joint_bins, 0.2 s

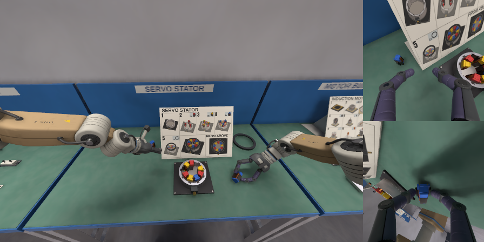R joints 78 37 -128 47 -31 63 -111, 426 -305 25, -13 69 -71, -61 -62 -49, 31, tips 0 -24 146, 0 23 146. L joints 98 30 -114 107 -37 -28 -142, 506 118 152, 57 -33 -75, -50 -87 0, 38, tips 0 27 146, 0 -27 147. Torso joints 548. Base. Head -1 37. Camera 107 -3 612, 80 -2 -60, -2 -100 0

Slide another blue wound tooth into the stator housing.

128 127 127 126 128 129 128 65 128 128 128 128 128 128 128 128 128 128 128 128 128 77 128 128 128 128 128 128 128 128 128 128 128 128
